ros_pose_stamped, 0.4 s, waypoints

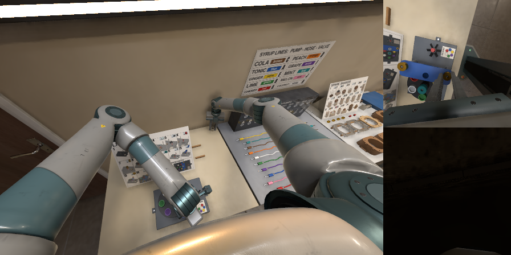R 711 -371 24, 0 0 -100, -34 -94 0, 29. L 213 -32 135, 0 -1 -100, -93 -36 1, 25. Base. Camera 131 -25 813, 62 -18 -76, -28 -96 0
right_pose: {position: {x: 0.7109, y: -0.3707, z: 0.0237}, orientation: {x: -0.985, y: 0.173, z: 0.000, w: 0.001}}
right_gripper: {position: 0.0293}
left_pose: {position: {x: 0.2131, y: -0.0323, z: 0.1351}, orientation: {x: 0.824, y: -0.567, z: 0.002, w: 0.006}}
left_gripper: {position: 0.0254}
base: {forward: 0.0000, left: 0.0000, turn_left: 0.000}

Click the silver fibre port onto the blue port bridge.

right_pose: {position: {x: 0.6942, y: -0.3604, z: 0.0500}, orientation: {x: -0.984, y: 0.180, z: 0.000, w: 0.001}}
right_gripper: {position: 0.0000}
left_pose: {position: {x: 0.2140, y: -0.0309, z: 0.1475}, orientation: {x: 0.821, y: -0.570, z: 0.001, w: 0.006}}
left_gripper: {position: 0.0404}
base: {forward: 0.0000, left: 0.0001, turn_left: 0.000}
